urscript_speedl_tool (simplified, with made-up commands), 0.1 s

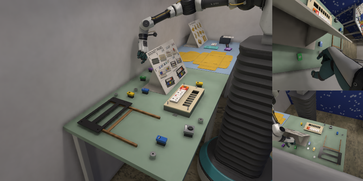R 14 422 1222, -42 89 18, 35 34 -87, 30, tips 15 16 124, 15 78 125, 6 44 74, -10 40 66, -21 39 59. Base. Camera 599, -2 48 87, 100 4 0

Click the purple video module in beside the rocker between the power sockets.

speedl(in_tool([0.013, -0.006, -0.002, -0.01, -0.02, -0.06]), a=5)
rq_move(175)
set_thumb([0.000, 0.000, 0.000])
set_index([0.000, 0.000, 0.000])
set_middle([0.000, 0.000, 0.000])
set_ring([0.000, 0.000, 0.000])
set_little([0.000, 0.000, 0.000])
set_base([0.000, 0.000, 0.00])
